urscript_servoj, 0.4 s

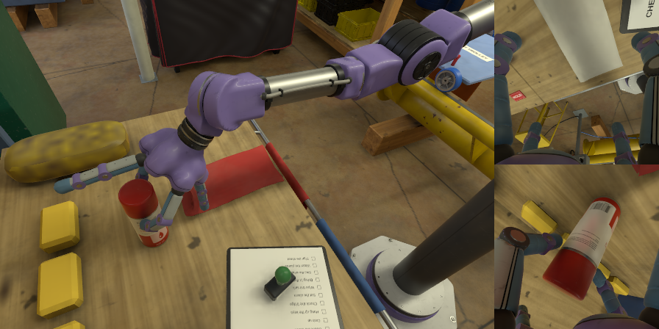R joints 68 4 25 18 -62 -73, 967 -322 130, 64 -5 -77, 7 100 0, 68, tips 0 -42 179, 146 0 157, 0 46 178, -146 0 157. L joints 62 -1 52 106 154 -144, 756 277 177, -2 13 -99, 24 -96 -13, 195, tips 0 110 179, 110 0 179, 0 -110 179, -110 0 179. Camera 940 45 616, -33 -57 -75, -89 46 4
servoj([1.1834, 0.0687, 0.4380, 0.3084, -1.0804, -1.2725]) # right
rq_move(166) # right
set_thumb([0.000, -0.042, 0.179]) # right
set_index([0.146, 0.000, 0.157]) # right
set_middle([0.000, 0.046, 0.178]) # right
set_ring([-0.146, 0.000, 0.157]) # right
servoj([1.0791, -0.0242, 0.9105, 1.8497, 2.6858, -2.5048]) # left
rq_move(0) # left
set_thumb([0.000, 0.110, 0.179]) # left
set_index([0.110, 0.000, 0.179]) # left
set_middle([0.000, -0.110, 0.179]) # left
set_ring([-0.110, 0.000, 0.179]) # left

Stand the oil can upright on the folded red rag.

rq_move(182) # right
set_thumb([0.000, -0.035, 0.177]) # right
set_index([0.144, 0.000, 0.159]) # right
set_middle([0.000, 0.036, 0.176]) # right
set_ring([-0.145, 0.000, 0.159]) # right
